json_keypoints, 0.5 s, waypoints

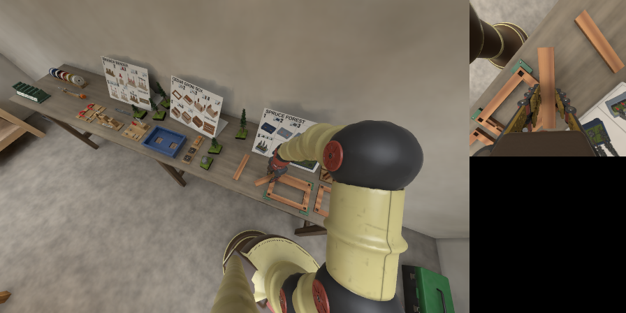R 414 279 88, 1 1 -100, 47 88 1, 33. Base. Camera 27 236 928, 38 30 -88, 62 -78 0
{"arm": {"points": [413.3, 277.4, 207.7, 401.5, 255.6, 87.3, 426.6, 302.2, 88.0]}, "base": [0.0, 0.0, 0.000]}

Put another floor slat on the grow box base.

{"arm": {"points": [404.2, 155.8, 185.5, 394.9, 152.1, 65.5, 413.7, 159.2, 65.5]}, "base": [0.3, -0.1, 0.001]}
